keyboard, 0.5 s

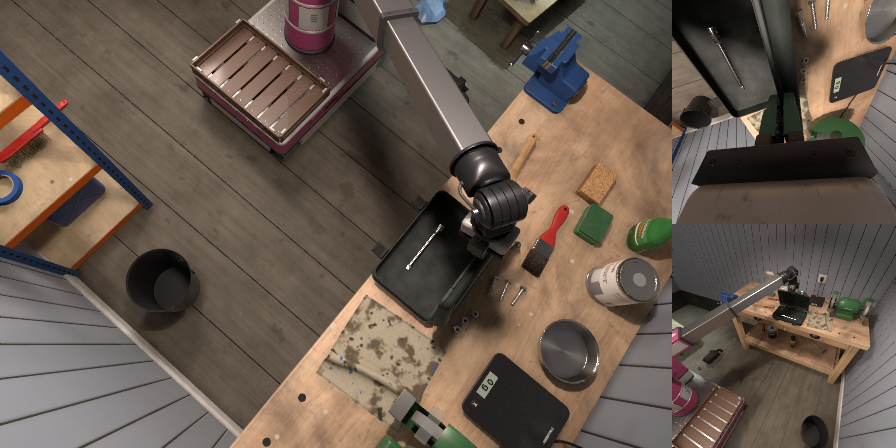R 382 848 193, 23 96 -19, 73 -29 -61, 5. Camera 1081, 9 96 27, 100 -9 0

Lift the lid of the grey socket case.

> d8 r3 s7 i2 j3 x4
